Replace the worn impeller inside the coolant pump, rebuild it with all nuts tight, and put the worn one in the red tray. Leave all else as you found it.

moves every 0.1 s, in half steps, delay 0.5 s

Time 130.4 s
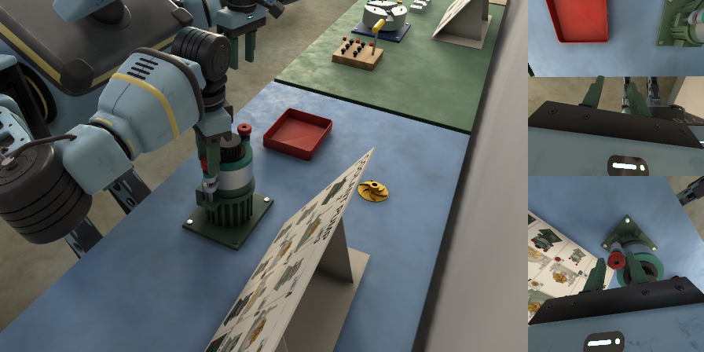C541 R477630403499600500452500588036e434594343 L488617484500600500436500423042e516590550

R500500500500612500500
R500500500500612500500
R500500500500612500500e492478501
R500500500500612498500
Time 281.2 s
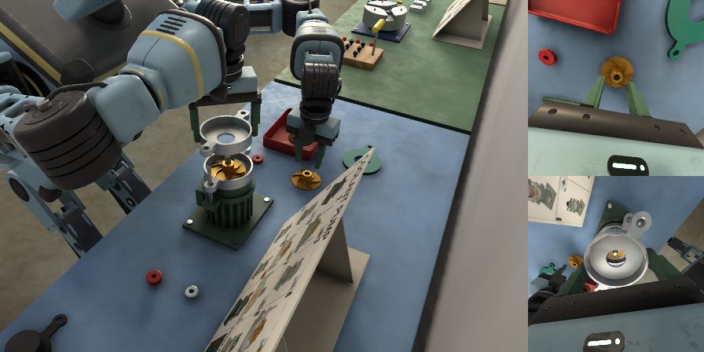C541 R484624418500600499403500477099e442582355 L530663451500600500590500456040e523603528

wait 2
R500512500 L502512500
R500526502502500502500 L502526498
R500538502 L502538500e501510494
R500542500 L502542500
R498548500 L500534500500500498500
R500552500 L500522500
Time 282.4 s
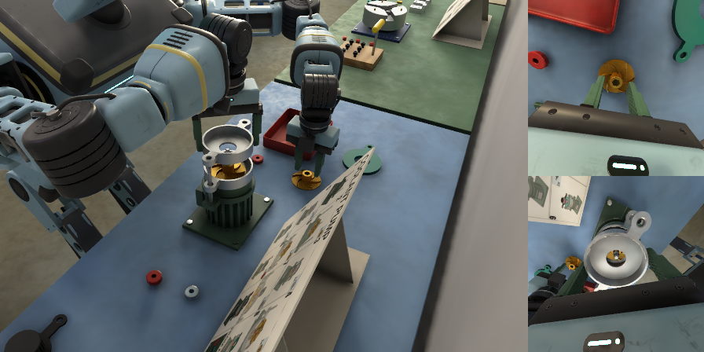C541 R485632419499600500403500477099e444586355 L531670451500600500590500456040e523605527

hold
R500502500500500500511 L500500500500500500460
hold
hold
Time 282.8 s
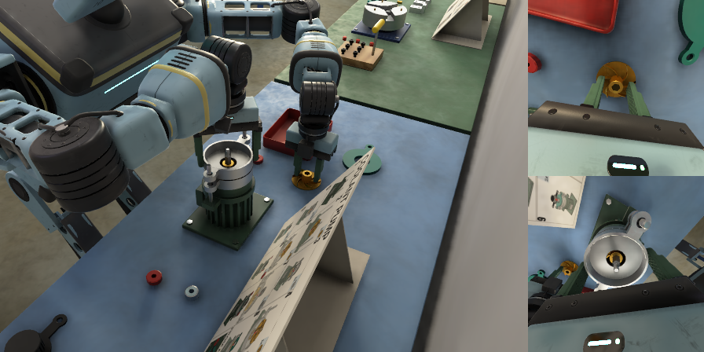C541 R485640419500600500403500477099e444591354 L530673451500600500590500456040e523607527

hold
hold
hold
R500490500 L500490500
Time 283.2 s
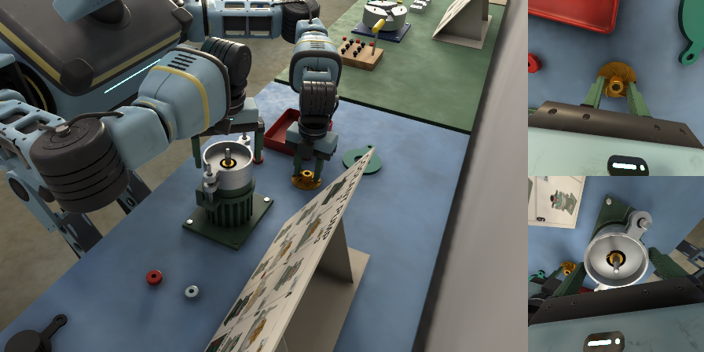C541 R485641419500600500403500477110e444591354 L530673451500600500590500456025e523607527

R500474500 L500476500
R500454500 L498452498
R498434500 L493428495
R495432483500494500500 L486412489
R488448451500484500500 L475406482e498450488
R481472422500476500500 L469406477e495450481
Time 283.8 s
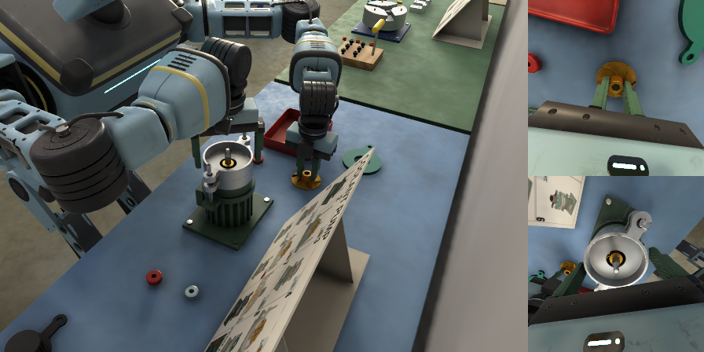C541 R485640419500600500403500477110e444591354 L530673451500600500590500456025e523606527

R475490405500472500500 L468404472e493452479
R476506403500468500500 L468404474500500502500e492454474
R476522403500466500500 L465408476e490454474
R477536409498466500500 L462410471e487450467
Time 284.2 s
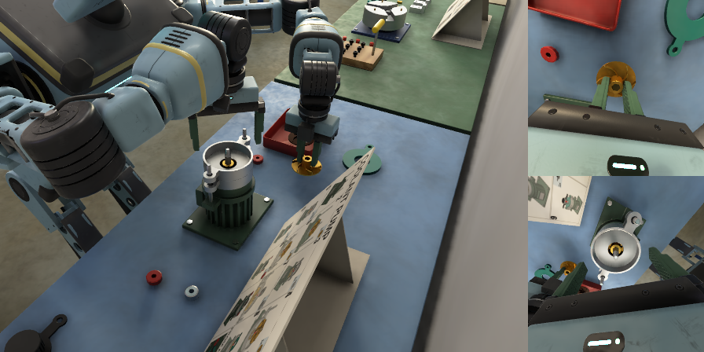C541 R484626416500600500403500474110e440585352 L528657450500600500590500456025e523598526

R479554417498466500500 L453416466e485450459
R482570428500466500500 L442432458
R486582441500468500500 L431460450
R488588449500468500500 L422484442
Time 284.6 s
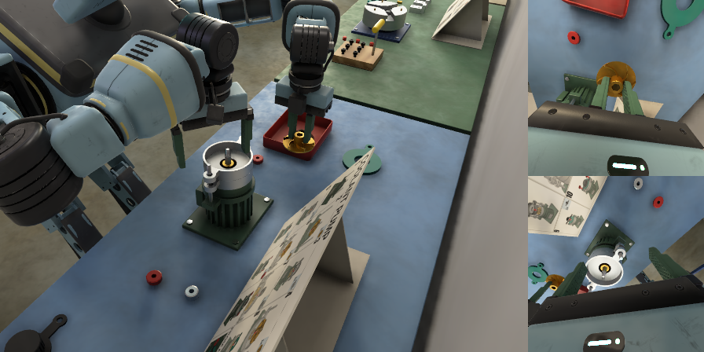C541 R479625399500600501410500456110e431588342 L522639445500600500590500456025e522590522

R488590451498468500500e457540481 L416498441e481482434
R487588453498470500500e460534483 L420504444e480484438
R489578458500474500500 L429506452e480490440
R493560468500480500500 L446506461e484496453
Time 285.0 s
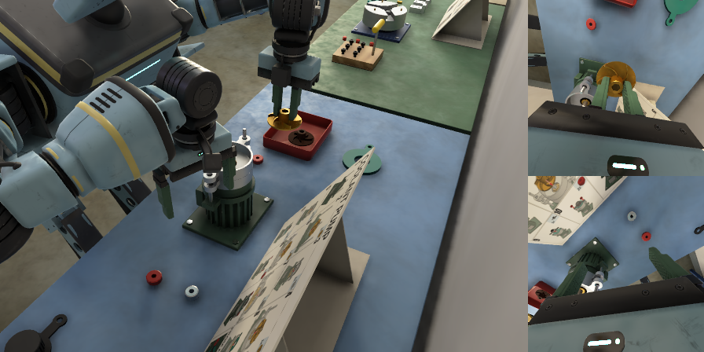C541 R474638379500600501426500433110e415600331 L510620436500600500590500456025e518579510

R495540479500486500500 L464504474e487496467
R498520489 L482500487
L492500497
hold
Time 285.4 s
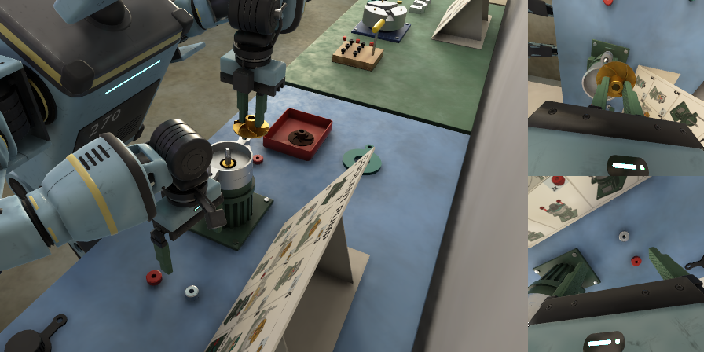C541 R471657369500600500443500418110e407608328 L492620424500600500590500456025e513576496

R500500500
hold
hold
hold
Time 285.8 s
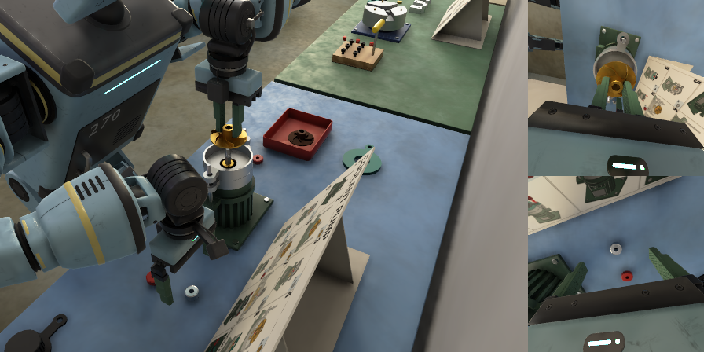C541 R470665365499600501451500413110e404611327 L486621420500600500590500456025e511575492

hold
R502514500500498498460 L500512500
R502532500498498498460 L500524500
R502548498498500500460 L500532500
R502552498500502500460 L500532500
R502542500500500500461 L500532500
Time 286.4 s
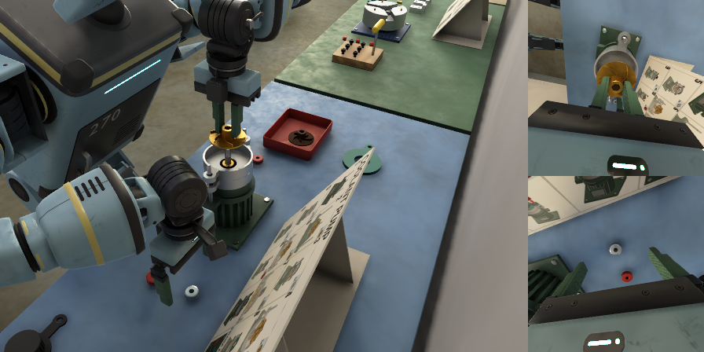C541 R470665365500600500450500413110e404611327 L485621420500600500590500456025e512575492

R500526500 L500530500
R500510500 L500530500
R500504500 L500530500e502508498
L502526502
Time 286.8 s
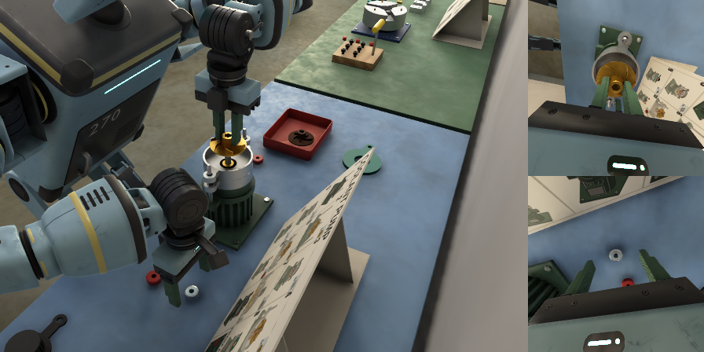C541 R471672365500600500451500413071e404613327 L485627420500600500590500456025e512578492

L502516502
hold
hold
hold
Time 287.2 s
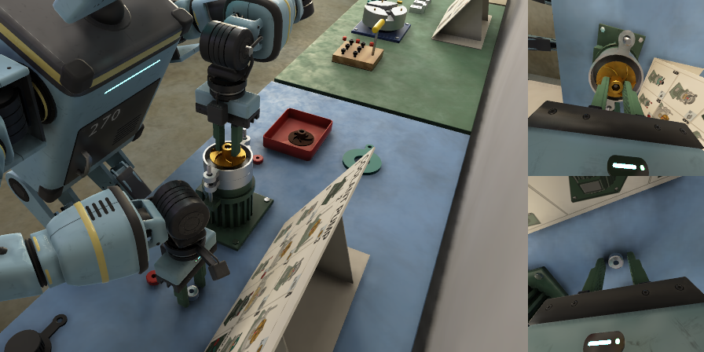C541 R471677365500600500451500413039e404616327 L485634419500600500590500456025e514582491

R500500500500500500461 L502502502502500498515
hold
L500500500500500500500
hold
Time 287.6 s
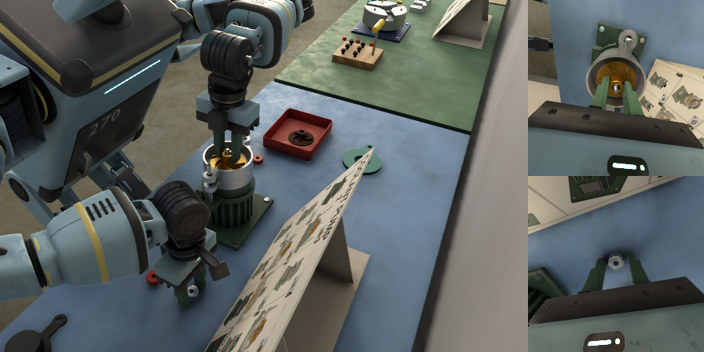C541 R471677365500600500451500413039e404616327 L485636419500600499590500456025e514582491

hold
hold
R500490500 L500490500
R500476500502500500500 L500474500
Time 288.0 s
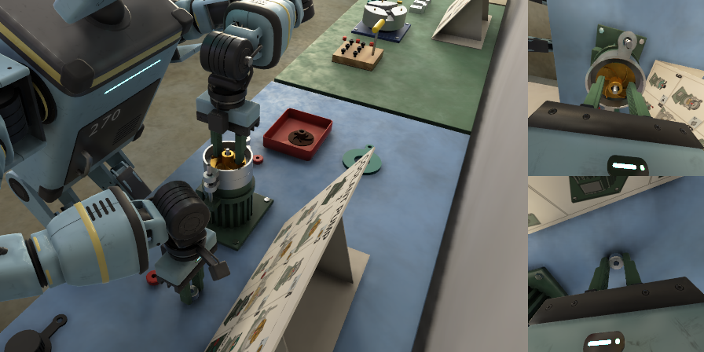C541 R471677365500600500451500413025e404616327 L486637420500600500590500456040e514582491

R501454504502498500500 L504452501
R500432510500494500500 L508432503
R505416521500486500500e516460503 L529438519
R507412532500478500500 L562466539e512490549
R512410540500472500500 L586494555e521504568
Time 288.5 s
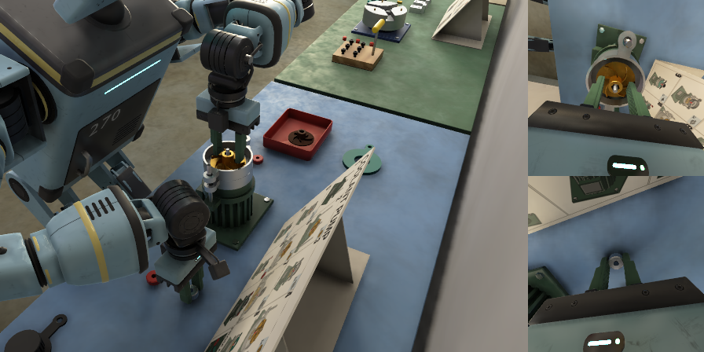C541 R471675365500600500451500413024e404615327 L486634419500600500590500456040e514581491

R513410545500470502500 L594508558
R511410544500470502500 L592516558
R509410544500470500500 L588526555
R510414550500468500500e542450525 L585536553e513520535
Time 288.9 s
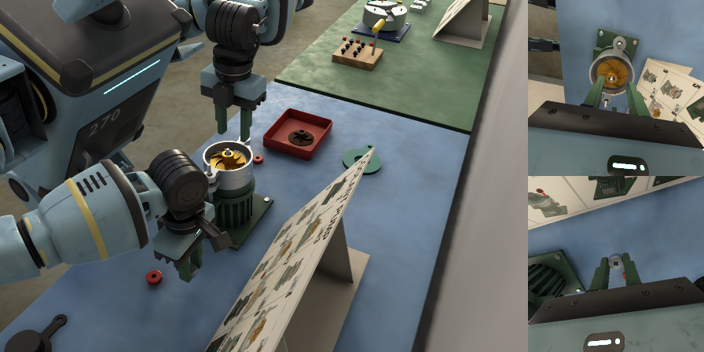C541 R471661368501600500458501409024e406610327 L490623422500600500590500456040e513577494

R514420559500468500500e543434532 L583544552e511530557
R519434570500466500500e548438540 L581550552e511534555
R521450583500466500500 L581556552
R521468591500466500500 L579554550500500498500
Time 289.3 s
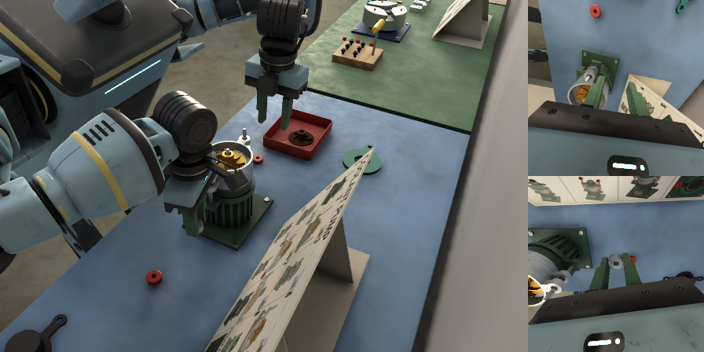C541 R474639378500600500481500402024e416599331 L512626436500600500590500456040e519582512

R523484595500468500500 L577556549
R523494591500472500500 L577556549
R521500583500476500500 L579556550e501526529
R516500563502480500500 L579554550
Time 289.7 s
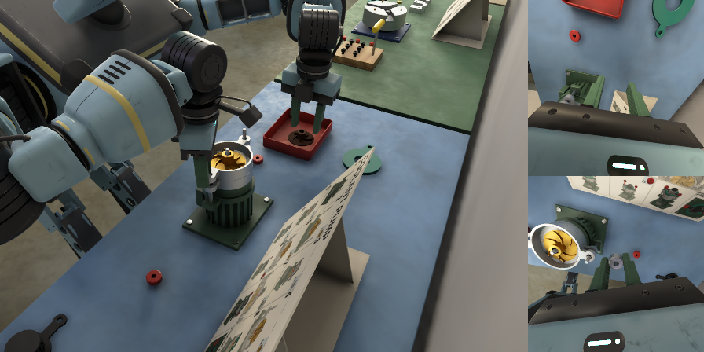C541 R477625391500600500503500400024e423590337 L527635445499600500590501456040e521587520

R509500542502488500500 L577554549
R505500521500470498500e510490516 L574552545
R503500509500434498500e497482506 L568548542
R500500502500406500500e498496500 L553538533
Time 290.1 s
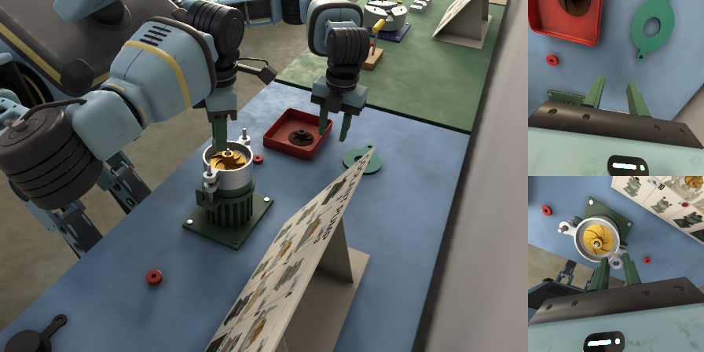C541 R483622412500600500528500404024e440585352 L547648457500600500590500456040e522597530

R500500498500398500500e498496500 L535526524
R500500498500396500500e498496500 L520512512
R500500500500396500500
R500500500500396500500e502500502
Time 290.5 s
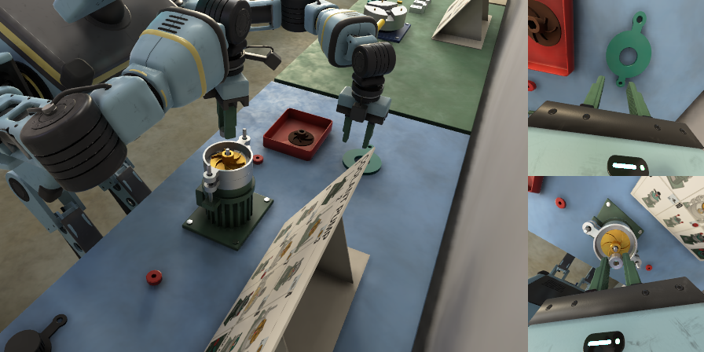C541 R485622419500600500553500415024e443583356 L563659467500600500590500456040e522602532

R500500500500396500500e498496500
R500498500500396500500
R500500500500396500500e502504500
R500502500498396500500e498496500
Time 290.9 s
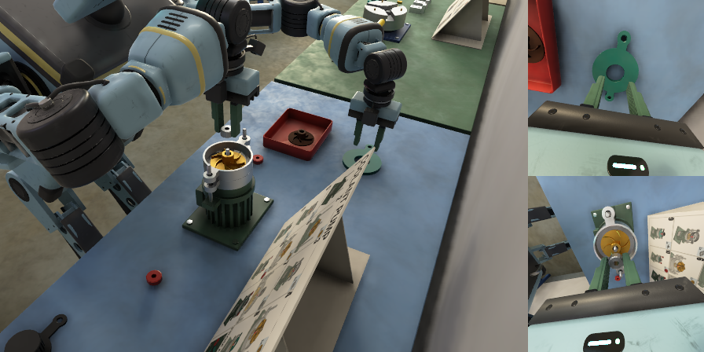C541 R485622418500600500597500476024e443583356 L568663470500600500590500456040e523604532

R500500500498396500500e500500500
R500500500500396500500e498496500
R500498500500396500500e498496500
R498500500500396500500
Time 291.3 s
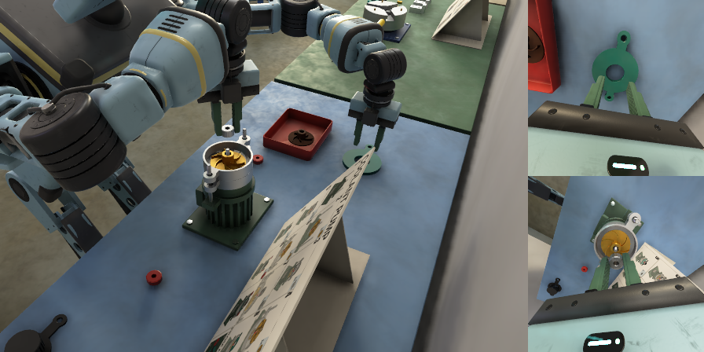C541 R485622418500600501586500551024e443584356 L568663470500600500590500456040e522604532

R500500500500396500500e498496500
R500500500498396500500
R500498500498396500500e504508501
R500502500500420500500
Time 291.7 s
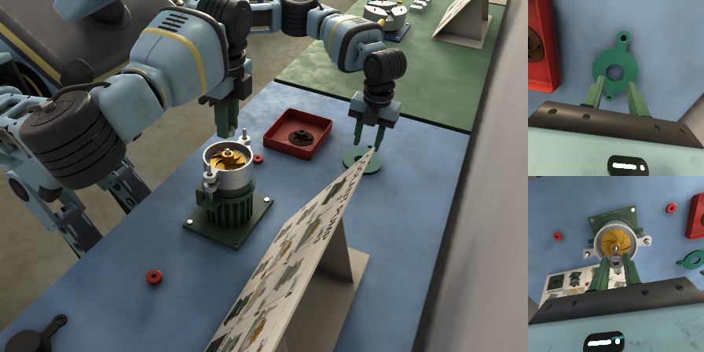C541 R485622418500600500536500593024e443583356 L568663470500600500590500456040e522604533

R502500498500460500500
hold
hold
hold
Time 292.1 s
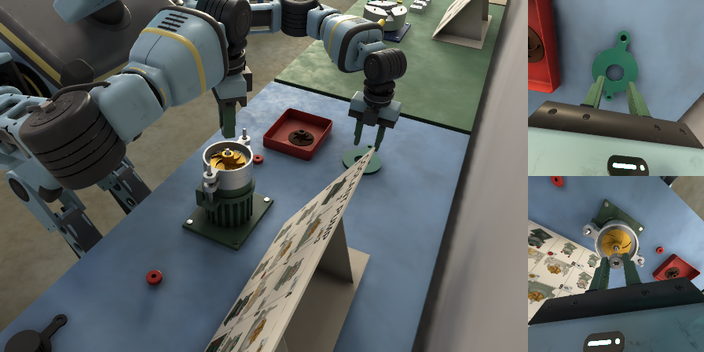C541 R485622419500600500460500592024e443583356 L568663470500600500590500456040e523604532

hold
hold
hold
R498510500 L500500500500502500540
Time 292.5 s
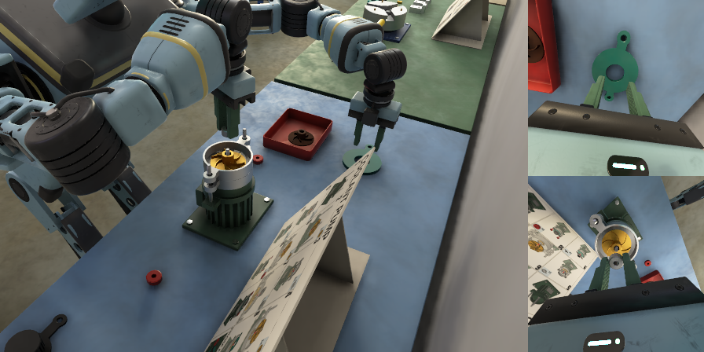C541 R485622418500600500437500577024e444585356 L568663470500600500590500456040e523604532

R498522500 L500500500500502500540
R498532500 L500500500500500500540
R498534502 L500500500500500500540
R500532502 L500500502500500500532
R500528500
R500520500 L500500500
R500514500
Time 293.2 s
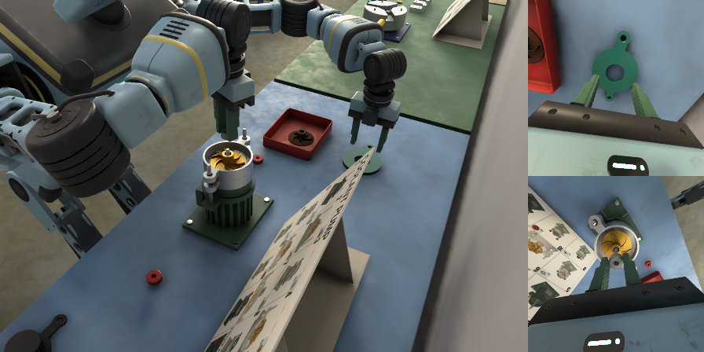C541 R484625418500600500437500578024e444588355 L568663470500600500589500455071e522604532

hold
hold
R500504500502542498500e494490497
R500504500502586498500
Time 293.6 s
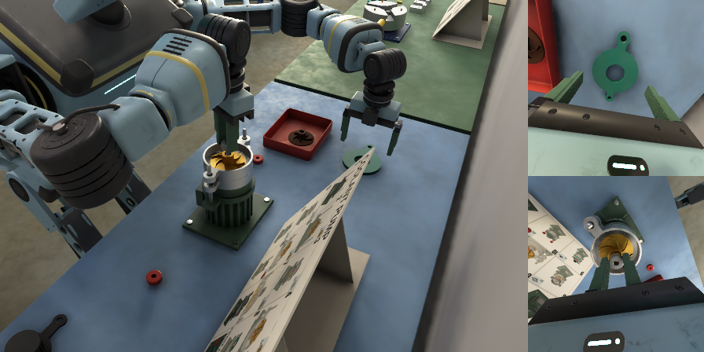C541 R484632418500600500437500577024e445591355 L568663471500600500590500455110e522604533

R500504500502604500500
R500504500502604502500e494480501
R500504500502606500500
R500504498502606500500
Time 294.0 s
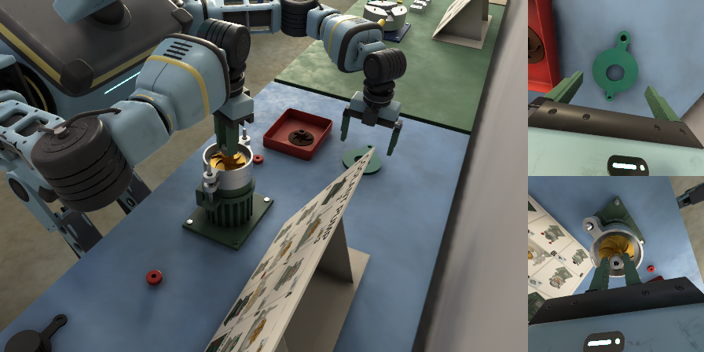C541 R484633418500600500437500577024e445591354 L568663470500600500590500455110e522604533

R500504498502606500500
R500504498502606500500e492478501
R500504498500606500500
R500504498500606500500
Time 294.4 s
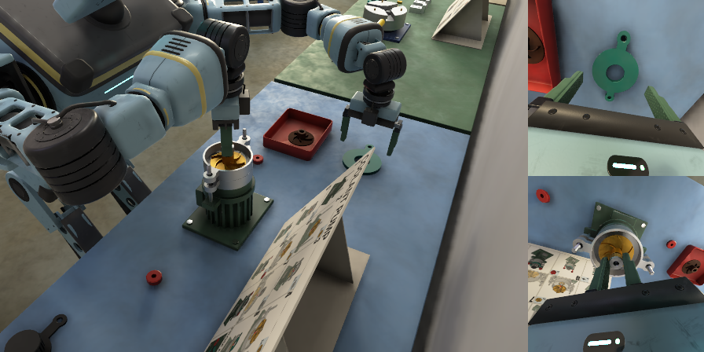C541 R484633419500600500509500600024e443586354 L568663470500600500590500455110e523605533

R501504496502606500500e491478503
R499504496502606500500
R499504496500606500500
R499504496500606502500e491472507
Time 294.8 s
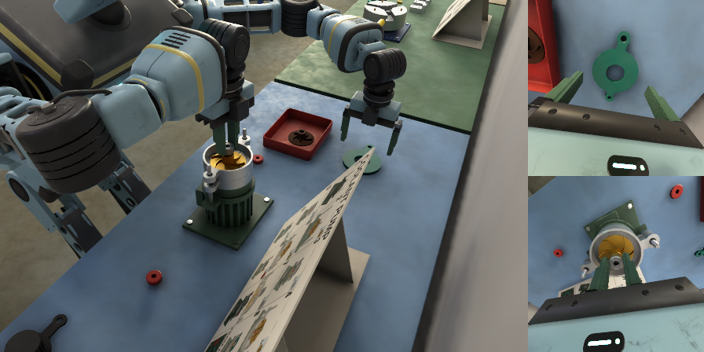C541 R484633419501600500570499571024e442583355 L568663470500600500590500455110e523604533

R499504496500606502500
R497504495500606502500
R497504495500606502500
R496504497500606502500e490472511
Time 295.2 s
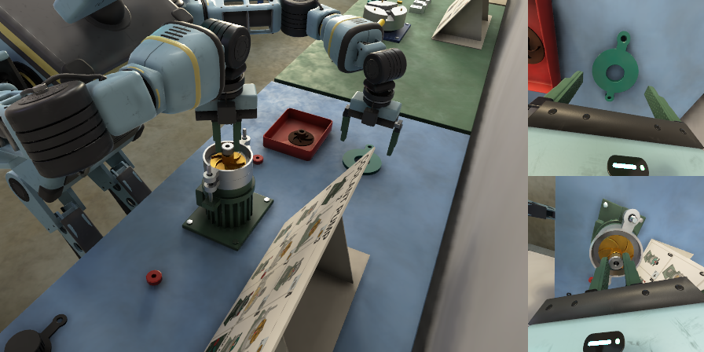C541 R485633419501600501600499492024e440577356 L568663471500600500590500455110e522604533

R496504497500606502500
R496504497500606502500
R496504497502606502500e489470514
R496504497502606500500
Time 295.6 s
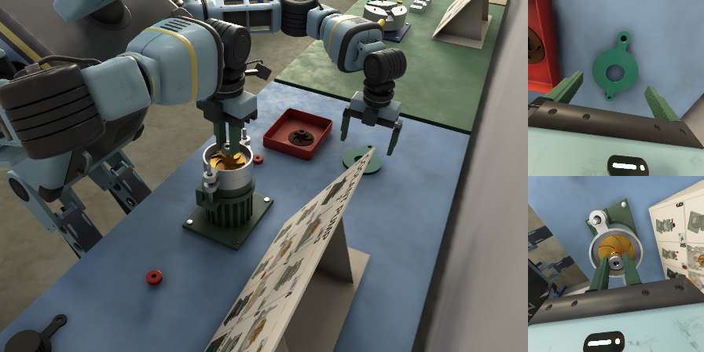C541 R485633419501600501573500431024e439573357 L568663470500600500590500455110e522604533

R496504499502606500500
R496504499502606502500e495488507
R496504499502606502500
R496504499502606500500e500500500
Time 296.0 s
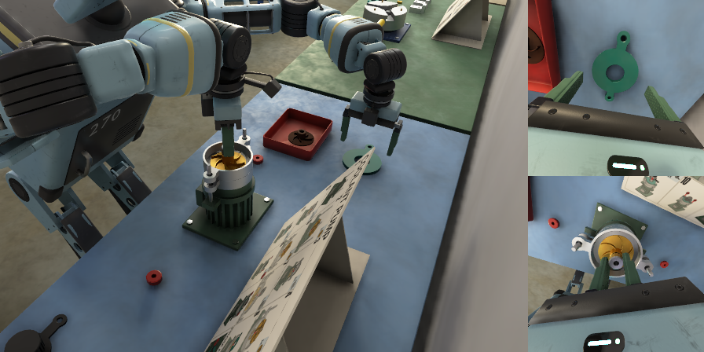C541 R485633419501600500494500400024e436565360 L568663470500600500590500455110e522604533

R496504499500606500500
R498504500502598500500
R498504500500562500500
R498504500500524500500
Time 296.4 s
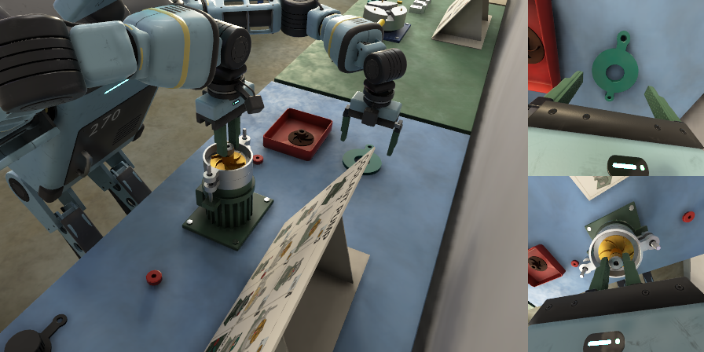C541 R485633418501600500432501426024e435561362 L568663470500600500590500455110e523604533

hold
hold
R498504500500500500510
R498504500500500500508
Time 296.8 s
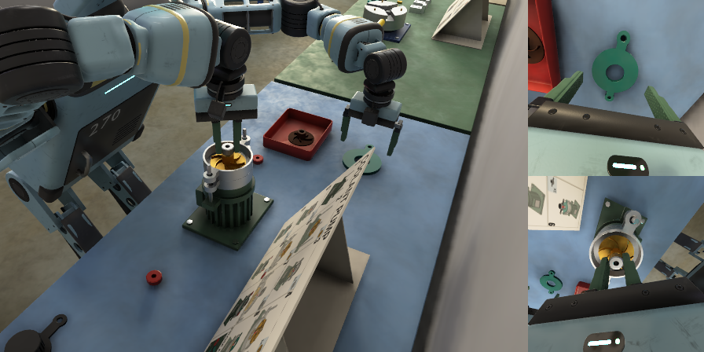C541 R484633418501600500400501493024e434559364 L568663470500600500590500455110e522604533

hold
hold
R500500500500492500500e505512493
R500500502500454500500e516540476
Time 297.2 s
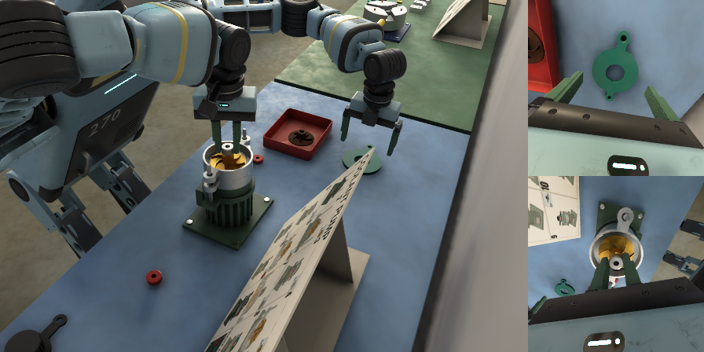C541 R484633418501600500400501503024e433558364 L568663470500600500590500455110e522604533

R500500500500412502500
R502500500500392500500
R502500500500390500500
R500500500498388500500
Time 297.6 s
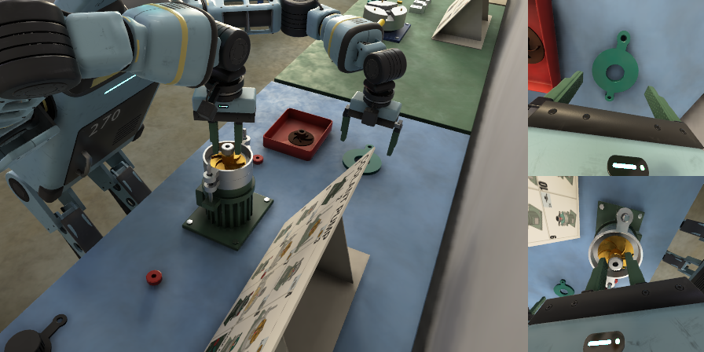C541 R484633418501600500400501503032e433558364 L568663470500600500590500455110e522604533

R500500500498388500500
R500500500500388500500e510526491
R500500500500388500500
R500500500500388500500
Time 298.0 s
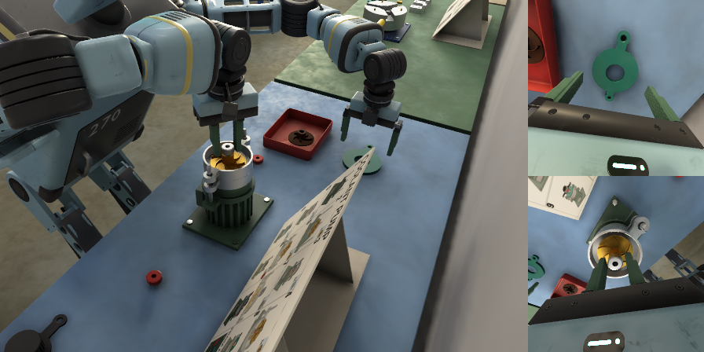C541 R484633418500600501418501443032e437568359 L568663470500600500590500455110e522604533

R500502502500388500500e507524493
R500500500500388500500
R500500500498388500500e507518497
R500500500498390500500e504510499
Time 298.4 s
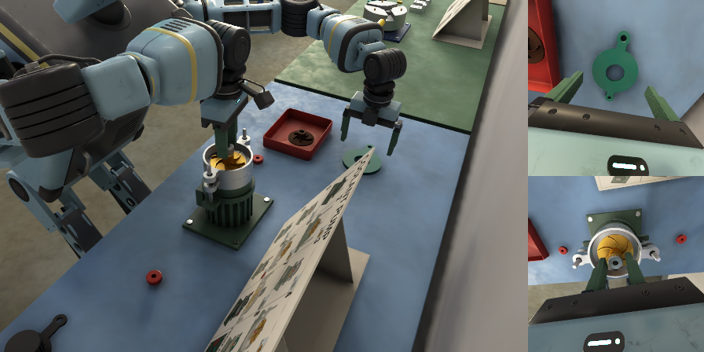C541 R484633418500600500487500401032e439574356 L568663470500600500590500455110e522604533

R500500502500392500500
R500500500500390500500
R500500498500388500500
R500500500500388500500e506518499
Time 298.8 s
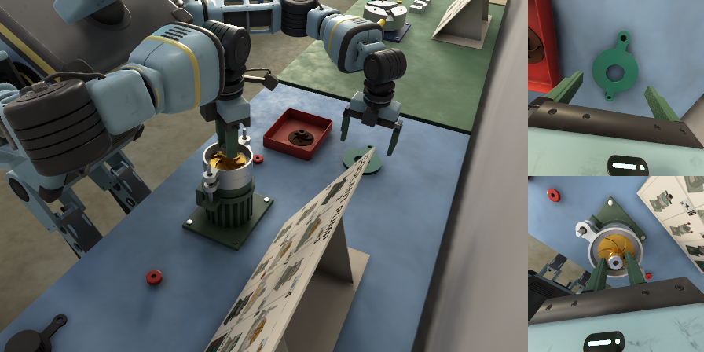C541 R484633418500600501557500418032e441579355 L568663470500600500590500455110e522604533

R502500502500388500500
R502500500498388500500
R500500500498388500500
R500500500498388500500e506516501
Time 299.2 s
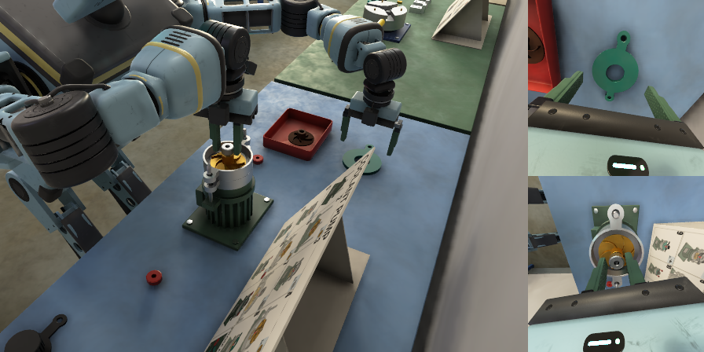C541 R484633418501600500600499496032e442584354 L568663470500600500590500455110e522604533

R500500500500388500500
R500500500500388500500
R500500500500388500500
R500500500498388500500e506514503
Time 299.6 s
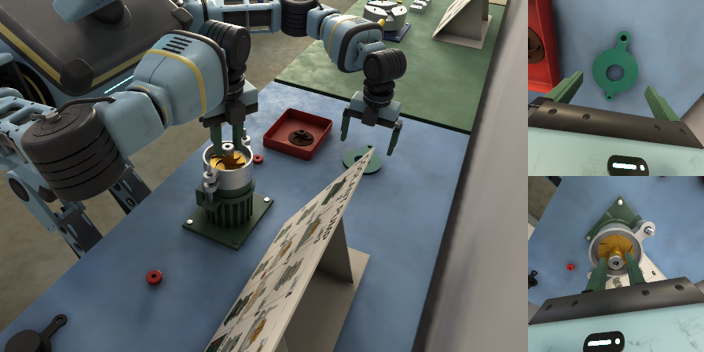C541 R485633419500600500577499563032e443587354 L568663470500600500590500455110e522604533

R500500502498392500500
R500500502500430500500
R500500500500472500500
hold
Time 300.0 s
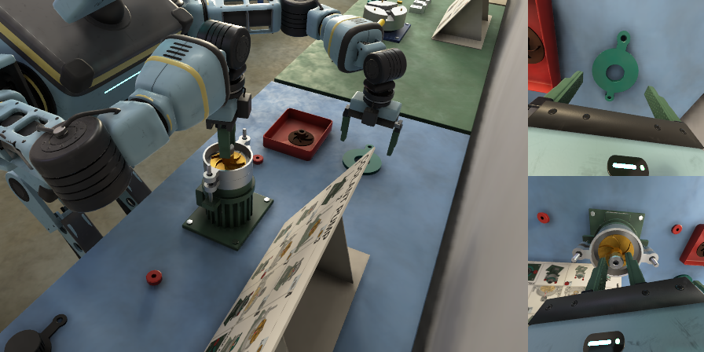C541 R485633418500600501495499600032e445593354 L568663470500600500590500455110e522604533

R500500500
R500500500500502500468
hold
hold
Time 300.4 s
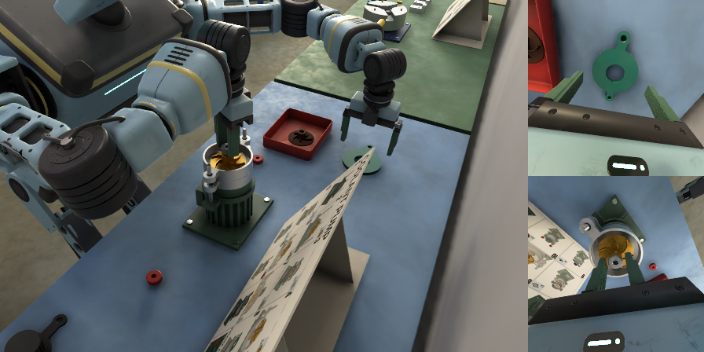C541 R485633419500600501438500578032e446595355 L568663470500600500590500455110e523605533

hold
R500500500500504500500
R500500500500538500500
R500500500500580500500e496484499
